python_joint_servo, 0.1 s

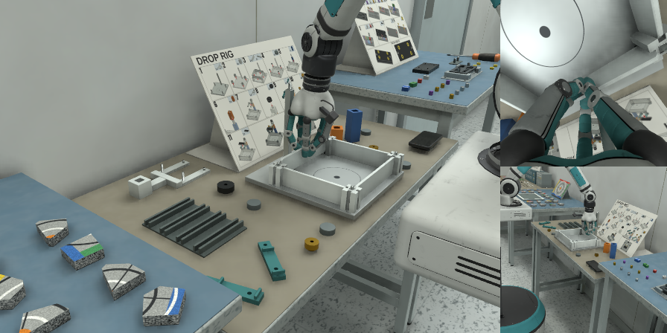R joints 25 31 112 5 34 -28, 527 -203 66, 8 1 -100, 100 -1 8, 11, tips 0 -7 148, 7 -1 150, 6 15 145, -7 15 145, -9 -2 147. Torso joints 625. Base. Camera 36 642 471, 56 -71 -42, -79 -62 0
arm.servo_j([0.433, 0.542, 1.946, 0.083, 0.590, -0.494])
arm.gripper.move(0.011)
arm.move_thumb(0.000, -0.007, 0.148)
arm.move_index(0.007, -0.001, 0.150)
arm.move_middle(0.006, 0.015, 0.145)
arm.move_ring(-0.007, 0.015, 0.145)
arm.move_little(-0.009, -0.002, 0.147)
torso.move(0.625)
base.move(0.000, 0.000, 0.000)

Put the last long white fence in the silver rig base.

arm.servo_j([0.433, 0.551, 1.946, 0.086, 0.578, -0.495])
arm.gripper.move(0.000)
arm.move_thumb(0.000, 0.006, 0.140)
arm.move_index(-0.012, 0.004, 0.139)
arm.move_middle(0.002, 0.003, 0.139)
arm.move_ring(-0.002, 0.003, 0.139)
arm.move_little(0.006, 0.002, 0.138)
